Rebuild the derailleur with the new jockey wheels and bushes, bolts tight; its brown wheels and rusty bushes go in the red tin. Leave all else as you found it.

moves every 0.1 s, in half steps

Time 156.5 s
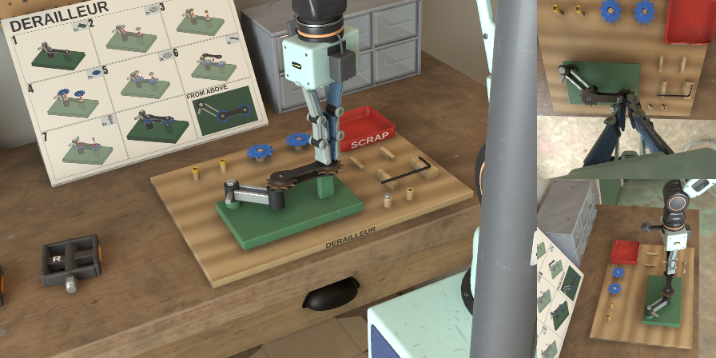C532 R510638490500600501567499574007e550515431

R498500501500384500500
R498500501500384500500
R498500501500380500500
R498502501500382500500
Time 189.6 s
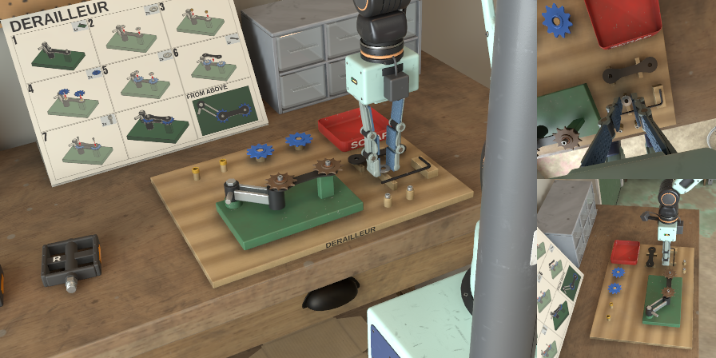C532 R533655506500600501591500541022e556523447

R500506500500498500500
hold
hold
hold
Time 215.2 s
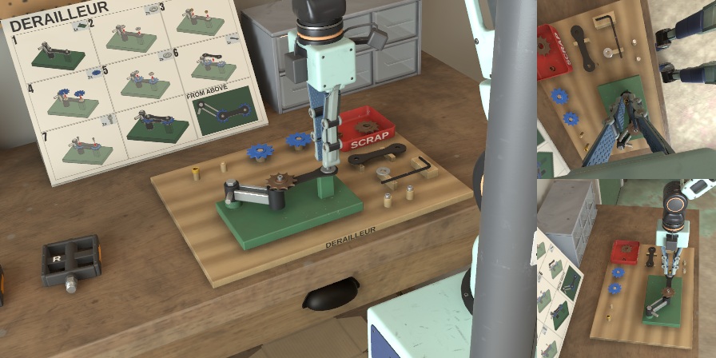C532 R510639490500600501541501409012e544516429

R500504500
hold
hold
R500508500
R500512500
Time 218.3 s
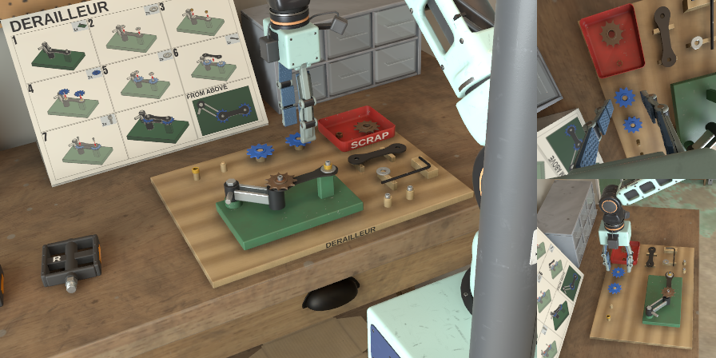C532 R499650536500600500541500409062e531542463

hold
hold
hold
hold
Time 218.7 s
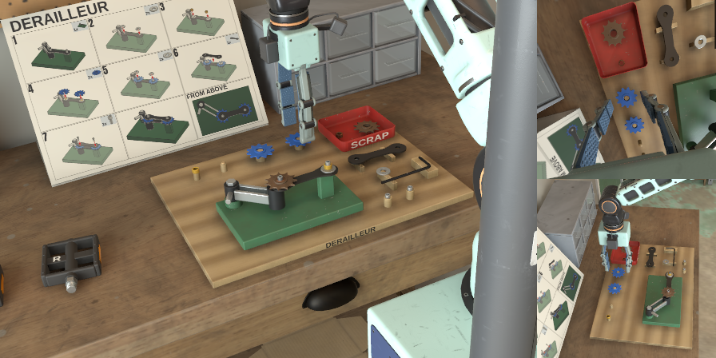C532 R499651536500600501541501409062e531542463

hold
hold
R500510500
R500518500
R500518500
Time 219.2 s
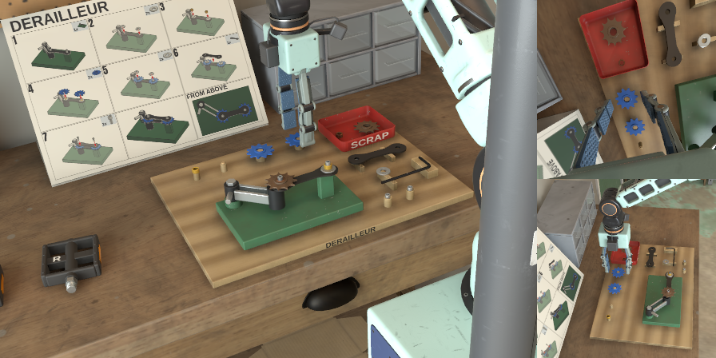C532 R499653536500600501541501409062e531543464

R500516500
R500510500
R500506500
hold
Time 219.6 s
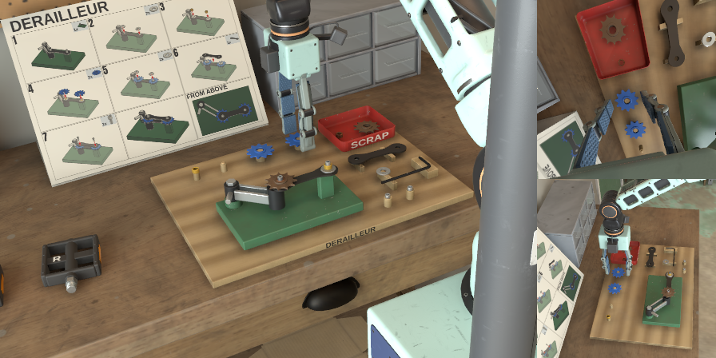C532 R499655536500600501541501409062e530544464

hold
R500500500500500500478
hold
hold
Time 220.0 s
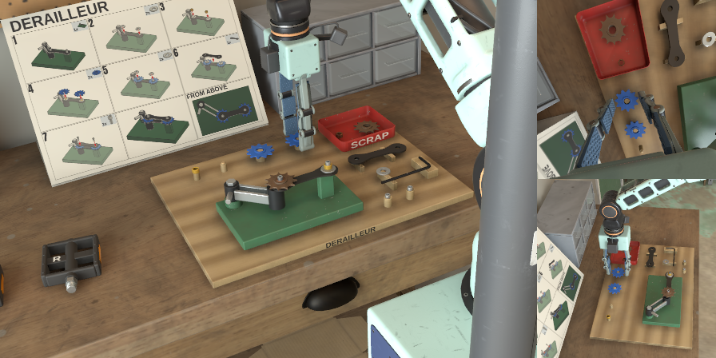C532 R499655536500600501541501409048e530544464

hold
hold
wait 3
R500492500
R501480497
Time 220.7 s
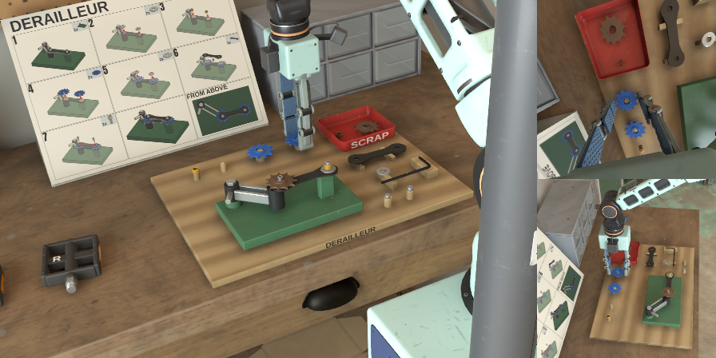C532 R499654536500600501541501409047e530544464

R504470486
R508464469503500501500
R514460444505500502500
R521458421505500502500
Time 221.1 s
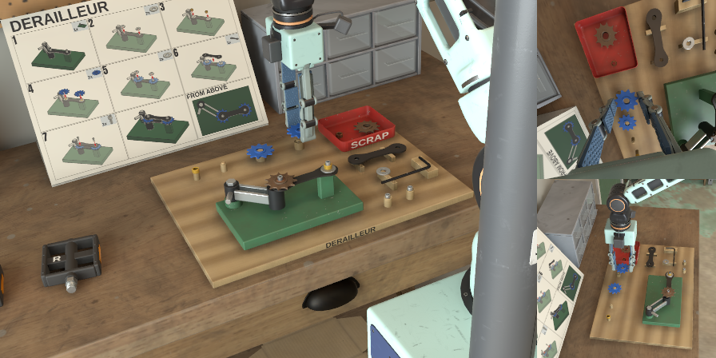C532 R501647529499600503541504409047e533534456

R523458409507500502500
R524460407508500504500
R523466403506500504500
R525474404505500502500
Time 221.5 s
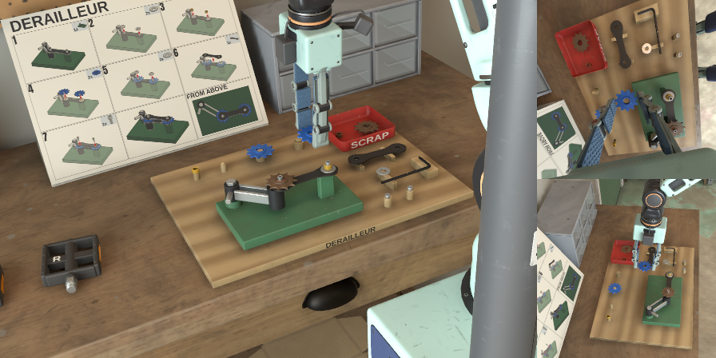C532 R506638509495599510541511409047e541519436

R523486409505500502500
R520496419505500502500
R514502444503500501500
R508502468
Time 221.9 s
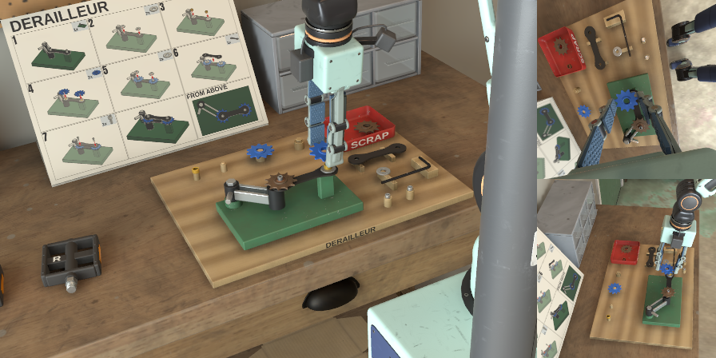C532 R510637491493599515541516410047e548513421

R502502487
R501502496500500500500
hold
hold
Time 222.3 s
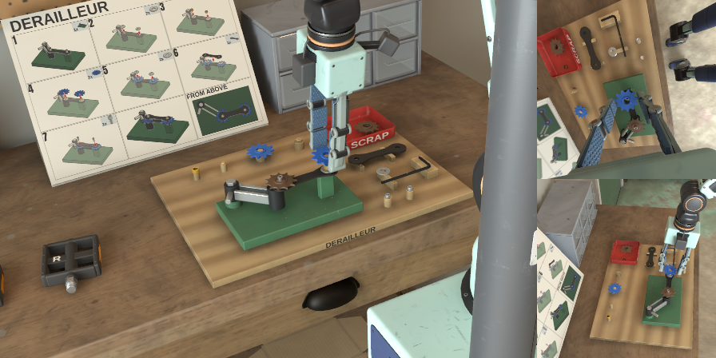C532 R511637490493599515540516410047e549512420

hold
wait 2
R500508500
R502516499
R501516497
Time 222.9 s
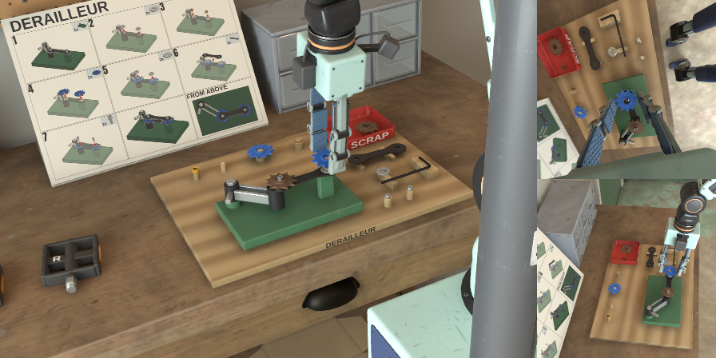C532 R511639490493599515541516410047e548513421

R500510500
R499504503
R499502503
R499502503
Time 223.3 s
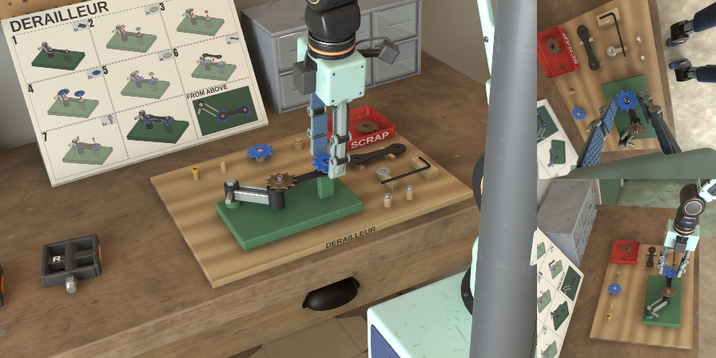C532 R511640490493599515541516410047e548513422

R499504503
hold
hold
hold
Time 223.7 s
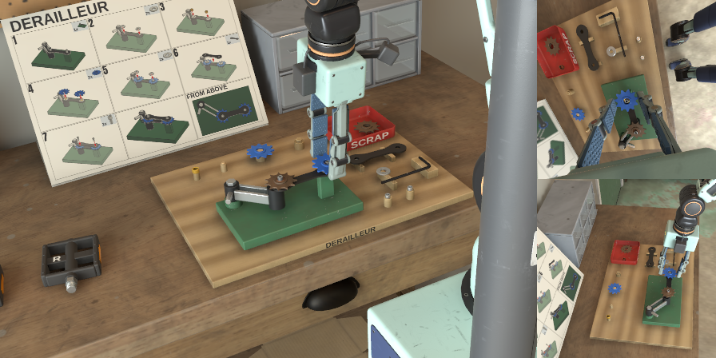C532 R511640490493599514541516410047e547513422

R499502503492500496500
R499506503485500493500
R499506503482500491500
R499504503485500493500
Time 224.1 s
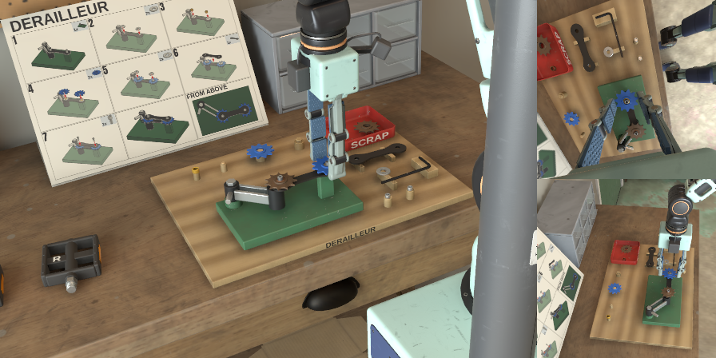C532 R510641490498600504541504409047e544515427

R500502500490500495500
R500502500
R500500500
hold
hold
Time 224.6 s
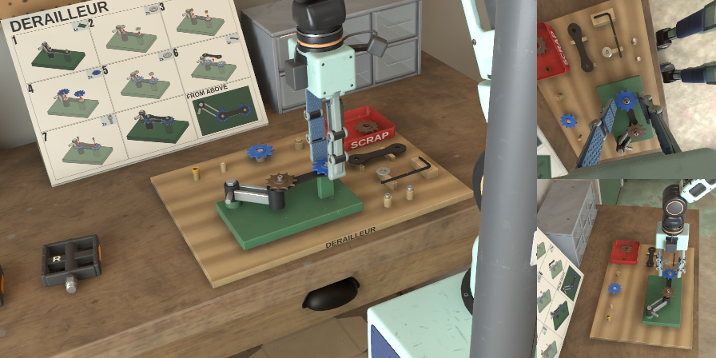C532 R510642490500600501541501409047e543516430

R500500500500500500510
R500500500500500500509
hold
hold
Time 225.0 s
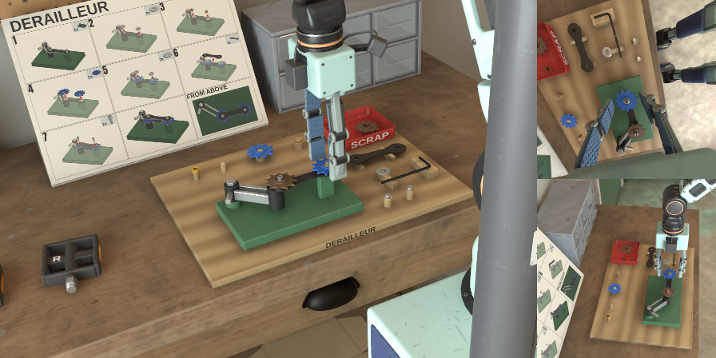C532 R510642490500600501541501409057e543516430

hold
hold
R500488500
R500476500
R492472494
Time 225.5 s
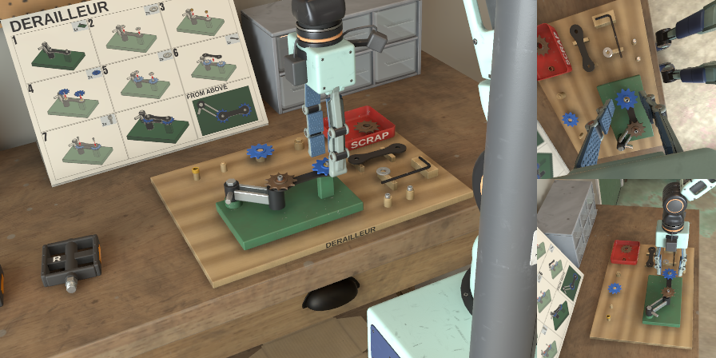C532 R510639490500600501541501409057e544516429

R479474488500500500505
R455480480
R435488472
R434502470
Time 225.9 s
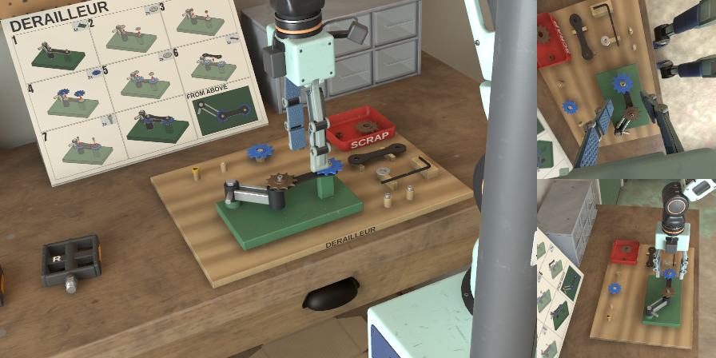C532 R501635486500600501541501409062e542515426

R444512473
R462514484
R480512492
hold
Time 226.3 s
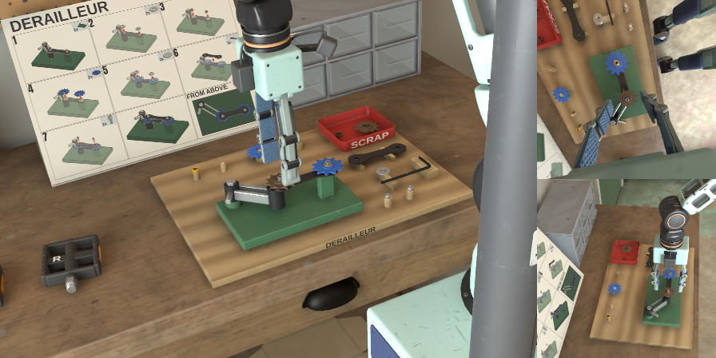C532 R492637482500600501541501409062e538516427

R499504498
hold
R500500500
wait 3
R500508500
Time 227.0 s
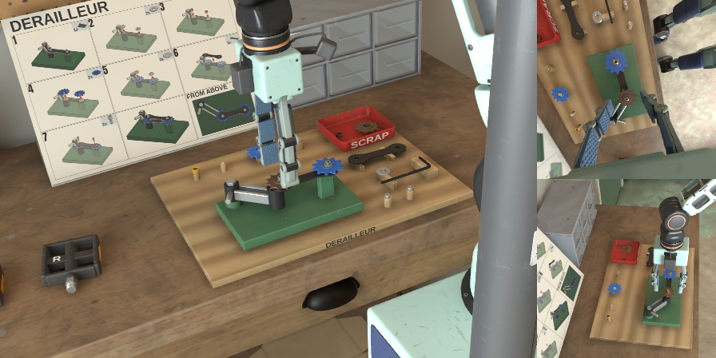C532 R492638482500600501541501409062e538516427

R500516500
R500518500
R500512500
R500508500
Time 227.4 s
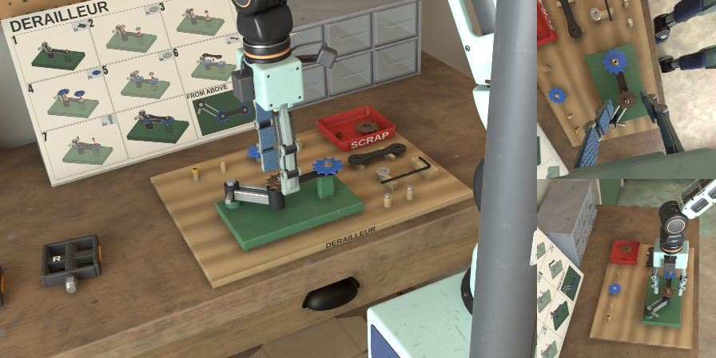C532 R492641482500600501541501409062e537517428

R500506500
hold
hold
R500500500500500500479
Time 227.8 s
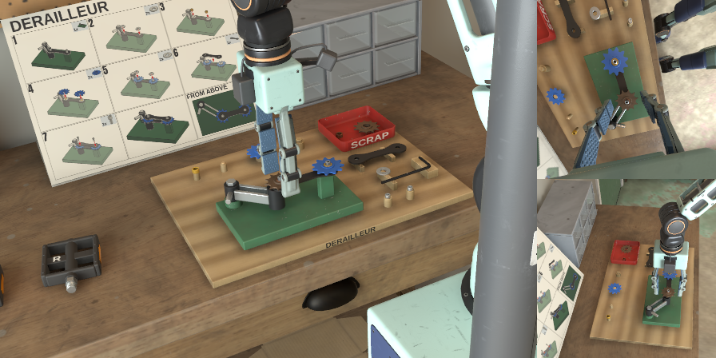C532 R492642482500600501541501409062e537517429

hold
hold
hold
hold
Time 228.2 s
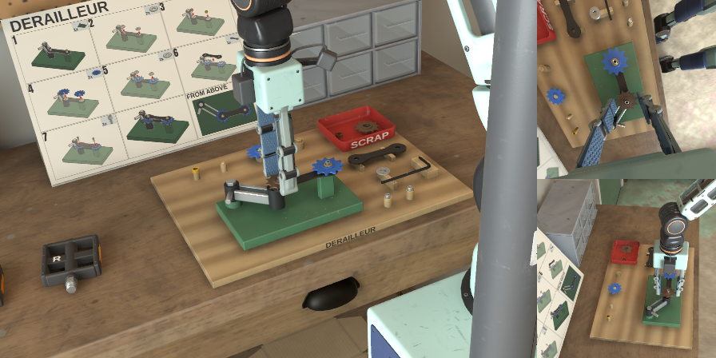C532 R492642482500600501541501409048e537517429

hold
R500500500500500500492
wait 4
R500494500
R500490500
hold
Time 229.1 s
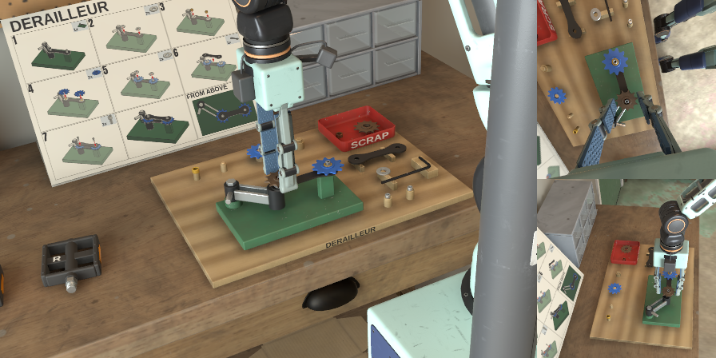C532 R492640482500600501541501409047e537517428

hold
hold
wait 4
R500490500
R501480502
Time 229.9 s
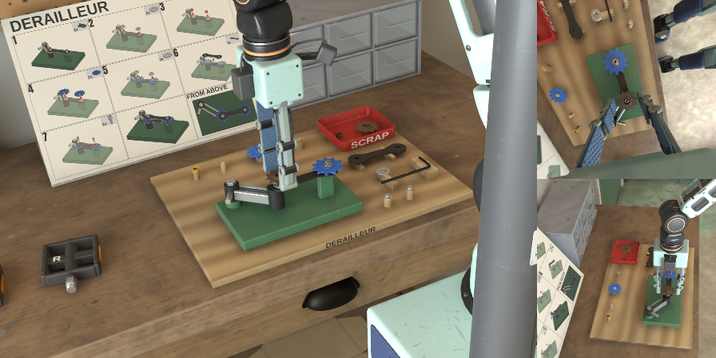C532 R492639482500600501541501409047e537517428

R507476513
R516480528
R532490554
R545500580
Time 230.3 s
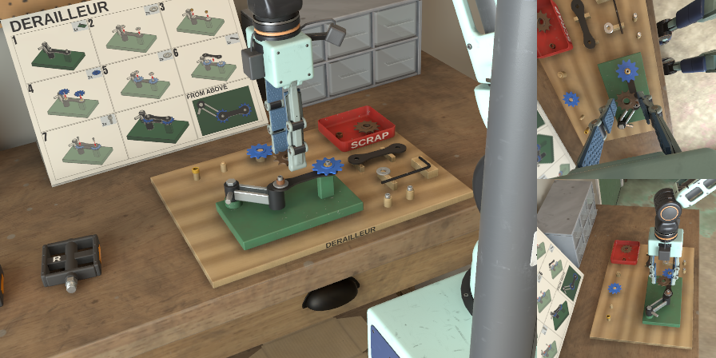C532 R497635491500600500541500409047e539517429

R553508591e508518552
R554510593
R555514595
R554522593
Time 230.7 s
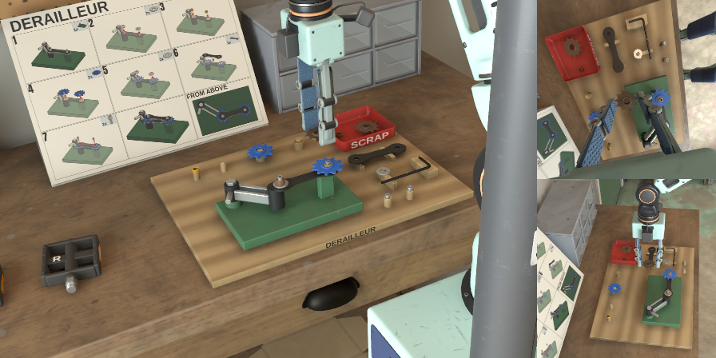C532 R509638512500600500541500409047e540522441

R554526593
R553528591
R551528590
R551528590
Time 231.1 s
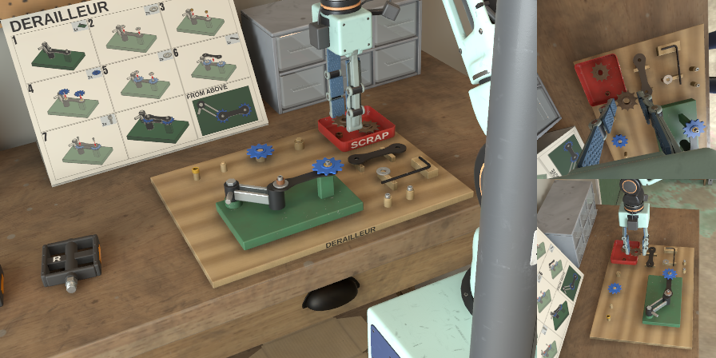C532 R521644532500600500541500409047e542531456

R549526585
R544524578
R530516555
R518510532
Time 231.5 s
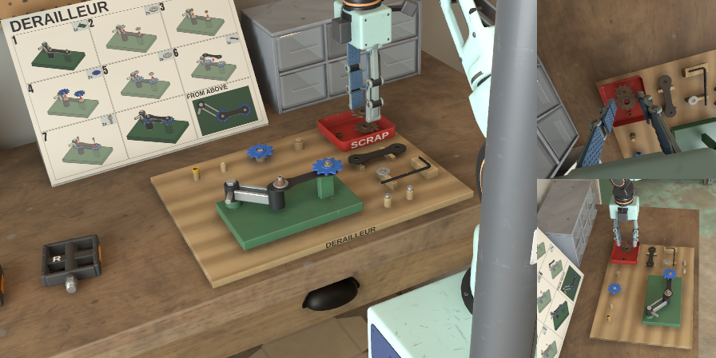C532 R530649547500600500541500409047e544542467

R507504514
hold
hold
hold
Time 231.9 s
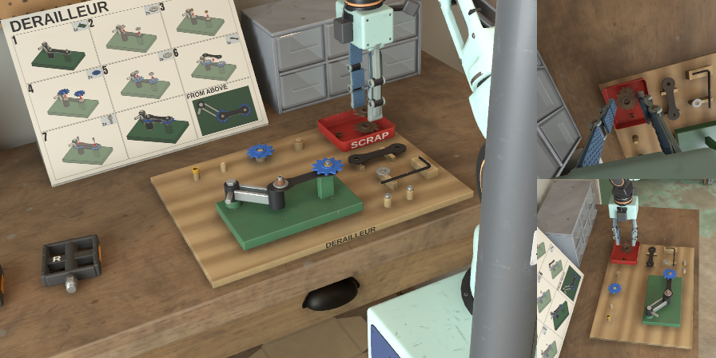C532 R531649548500600501541501409047e545543468

hold
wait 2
R500512500
R500522500
R502526499
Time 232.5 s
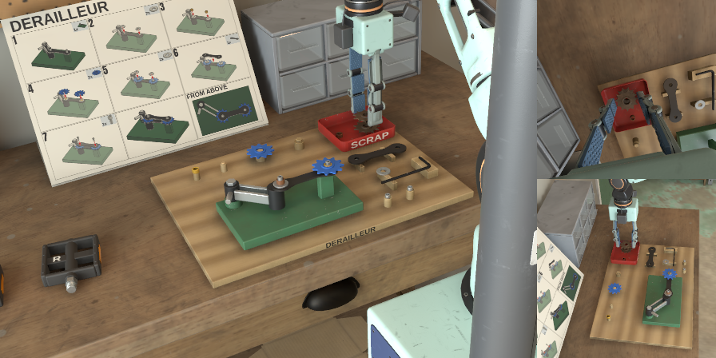C532 R531652548500600501541500409047e544544469

R502522499
R500516500
R500510500
hold
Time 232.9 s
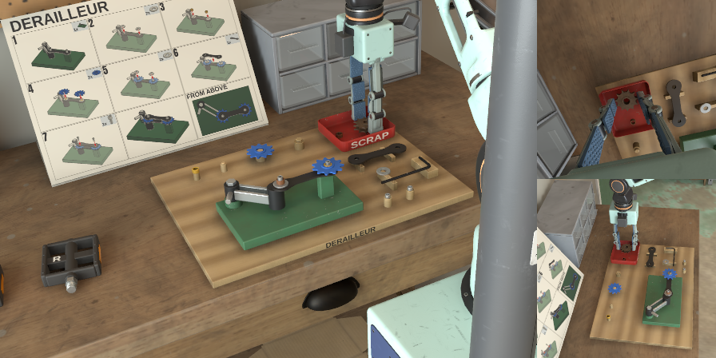C532 R531655548500600501541500409047e544545470

R500500500
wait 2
R500500500500500500510
R500500500500500500508
hold
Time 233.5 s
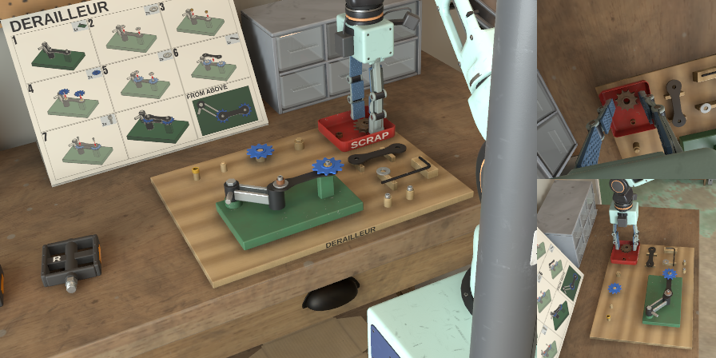C532 R531655548500600501541501409056e544545470

hold
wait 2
R500494500
R500486500
R500476500
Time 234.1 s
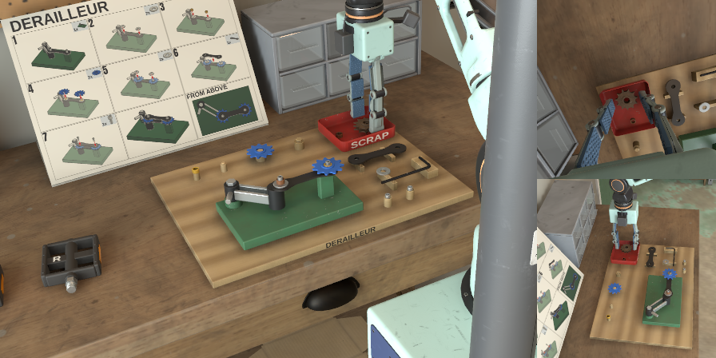C532 R531654548500600501541501409056e544544470

R499472498
R492470488
R481472471500498500470
R465472442
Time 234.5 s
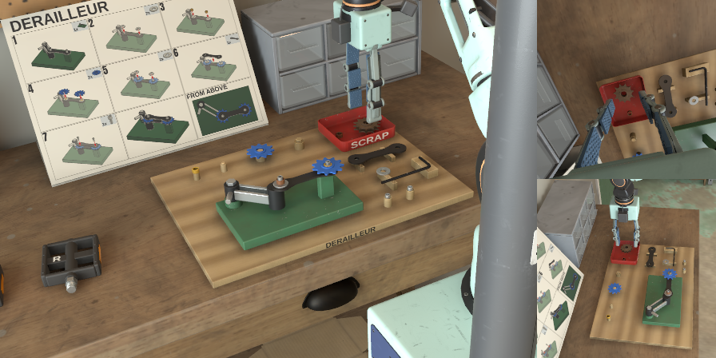C532 R529648545500600501542501409055e544540466

R454476419
R449476410
R447476409
R445476405498502501500
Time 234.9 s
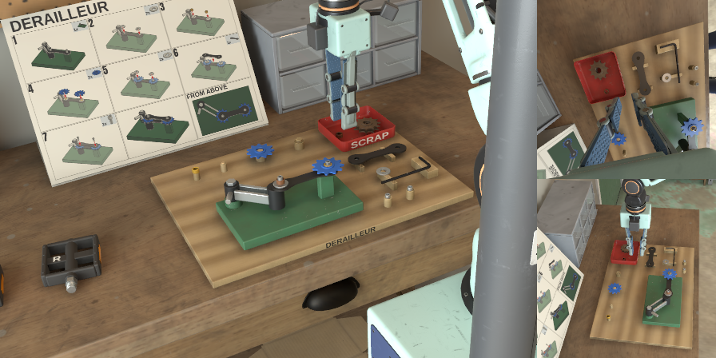C532 R517642526500600502542502409026e541528452

R447476404
R445476405
R446478407
R447486409
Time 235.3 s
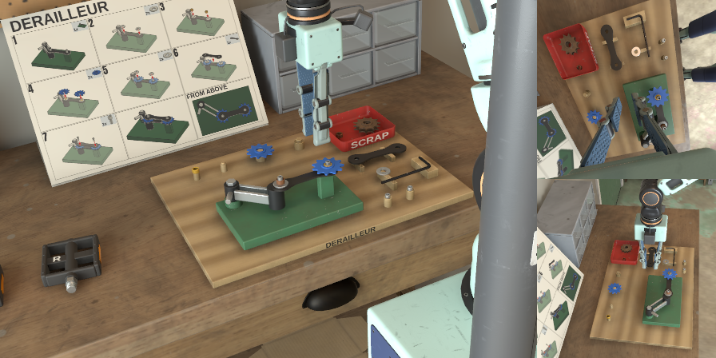C532 R505637505500600502541502409026e539520437

R447494409
R451498415
R458500424
R472502451
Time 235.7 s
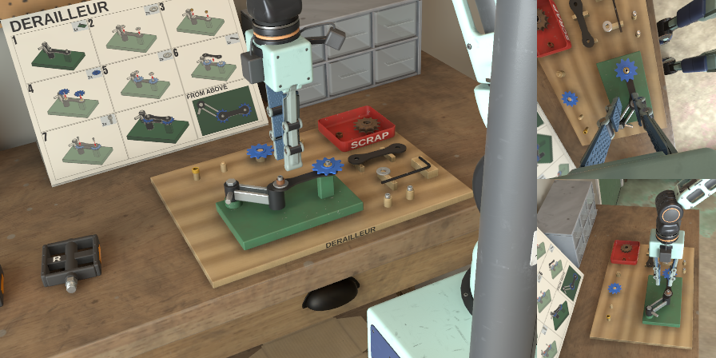C532 R494636486500600501541501409026e539516428

R482504472
R492504488
hold
hold
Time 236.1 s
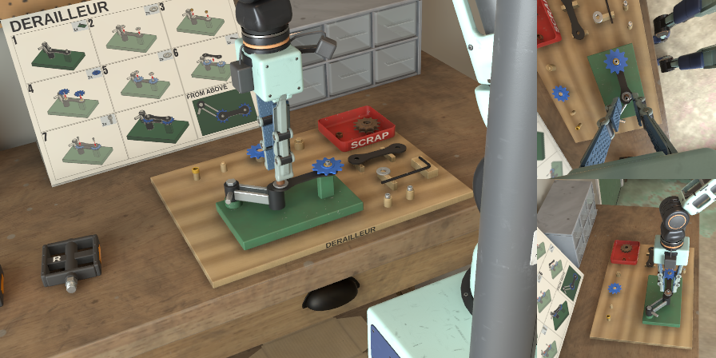C532 R492637482499600501541501409026e538516427

hold
hold
hold
hold
R500510500
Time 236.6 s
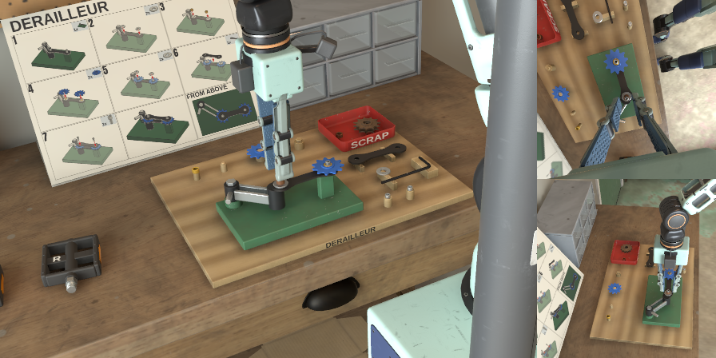C532 R492637482499600501541501409026e538516427

R500518500
R500520500
R500516500e500504513
R500510500
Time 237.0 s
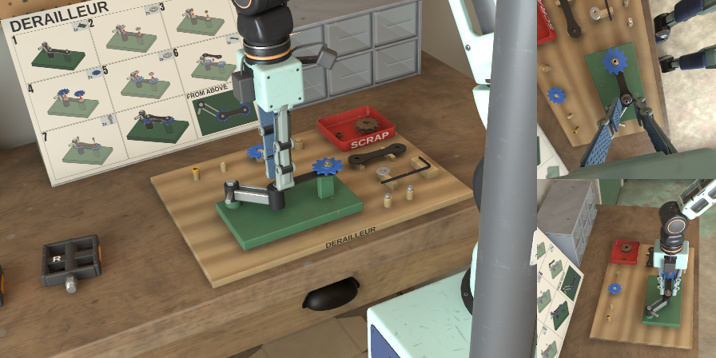C532 R492641482499600500541501409026e537517429

hold
hold
R500500500500500500482
hold
hold
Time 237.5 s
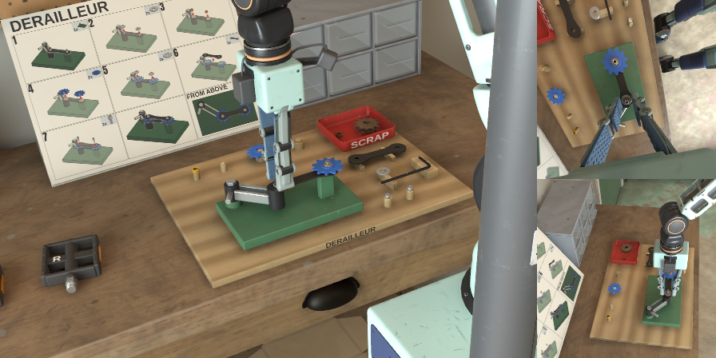C532 R492641482499600500541501409020e537517429

hold
hold
hold
hold
R500500500500500500504
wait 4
R500496500
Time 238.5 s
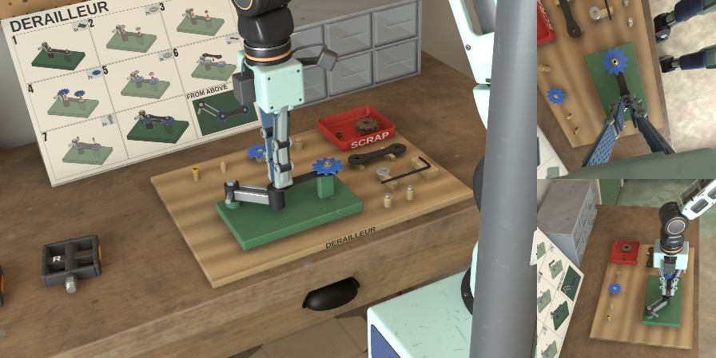C532 R492641482499600500541501409012e537517429

R500490500
R500482500
R501478502
R506478511
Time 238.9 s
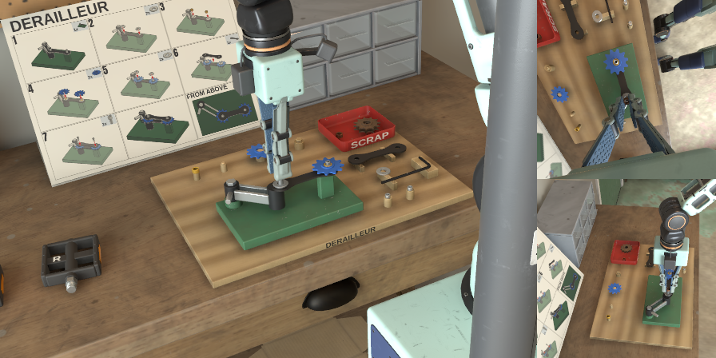C532 R492637483499600501541501409012e539516428

R513482525
R524492549
R534502573
R541510587
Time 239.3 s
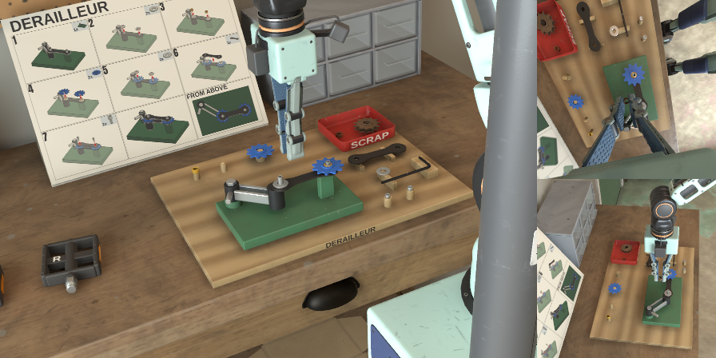C532 R498636495500600500541500409012e539518432

R543514591
R541518587
R542524589
R542526589
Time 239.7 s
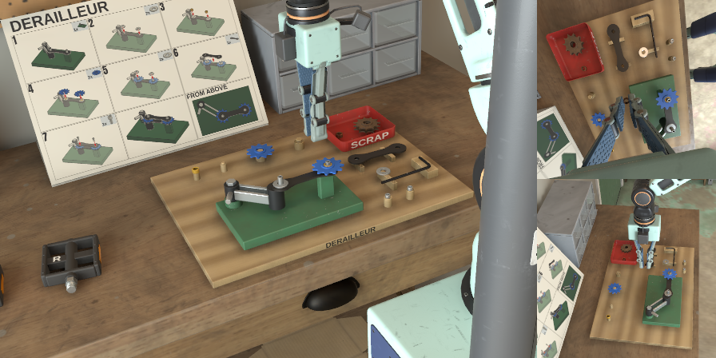C532 R508641515500600500541500409012e539524444

R543526591
R541526587
R541526587
R537524580
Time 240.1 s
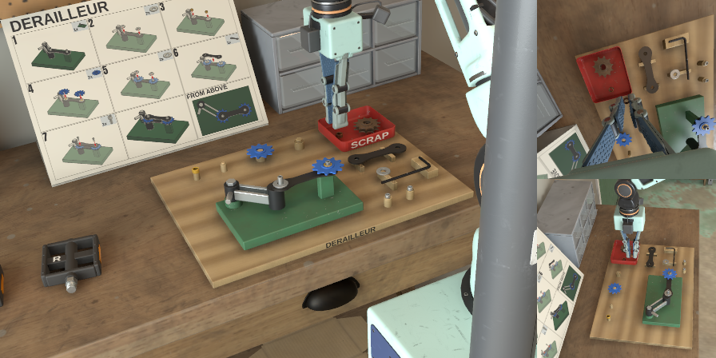C532 R517646534500600500541500409012e539534458

R533520569
R524514549
R513508530
R505502513
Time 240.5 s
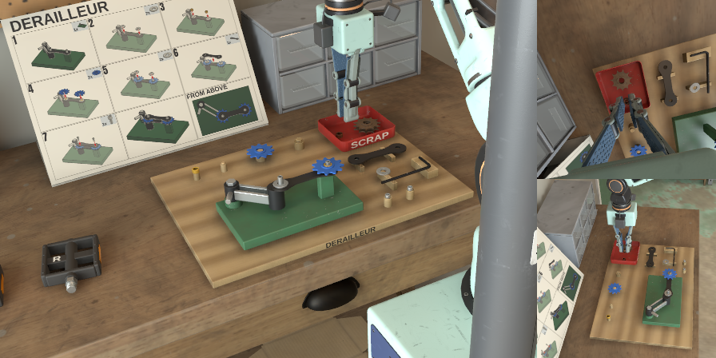C532 R522649544500600500541500409012e541541466

hold
R500500500
hold
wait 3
R500516500
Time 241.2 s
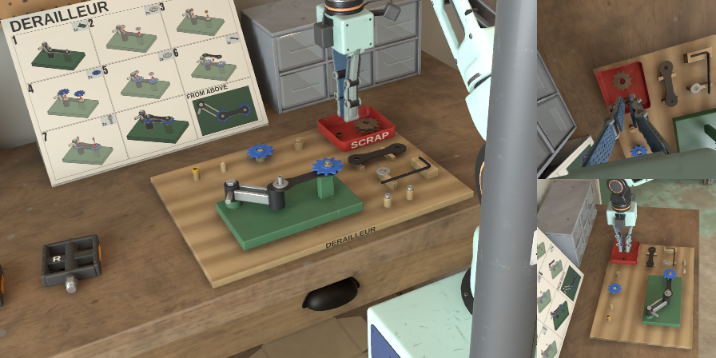C532 R522649544500600501541501409012e541541466

R500530500
R500534500
R500528500
R500522500
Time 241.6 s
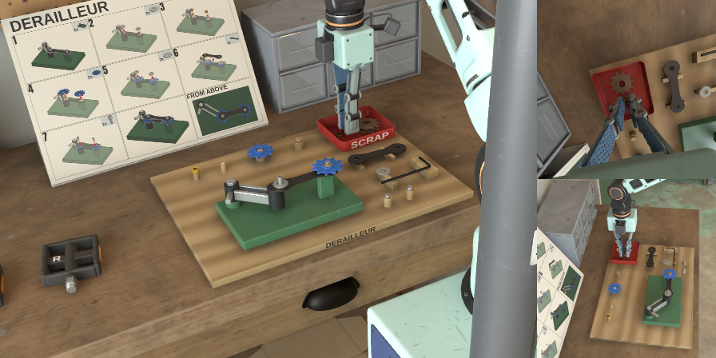C532 R522656544500600500541500409012e540544468

R500512500
R500504500
hold
hold
R500502500500498500510
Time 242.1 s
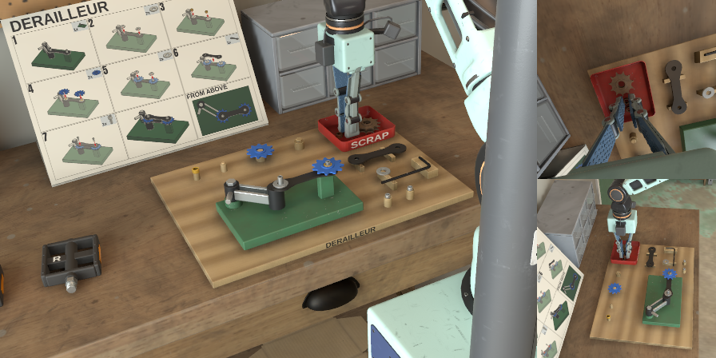C532 R522657544500600501541501409012e540544469

R500502500500498500507
R500500500500500500500
R500500500
hold
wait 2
